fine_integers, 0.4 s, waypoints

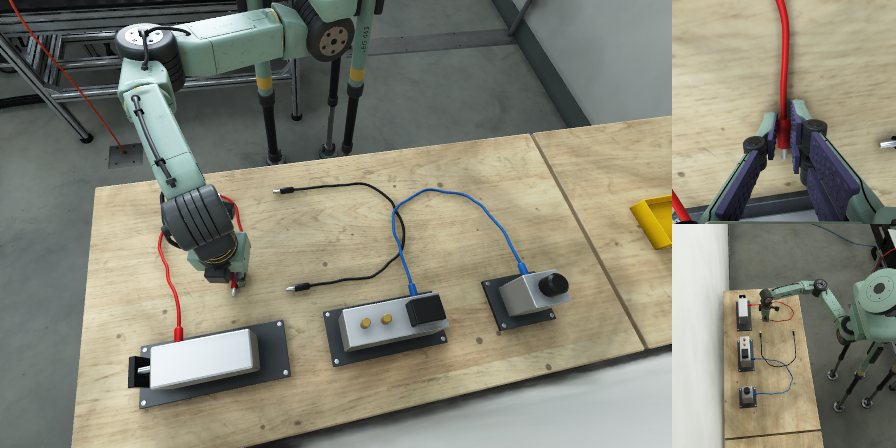R 707 -255 18, 0 0 -100, 21 98 0, 12. Camera 928 -151 675, -40 15 -90, 20 98 7
70694,-25501,1831,3350,31225,3,1183

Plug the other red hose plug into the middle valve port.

70368,-21153,8314,2679,31280,16,40
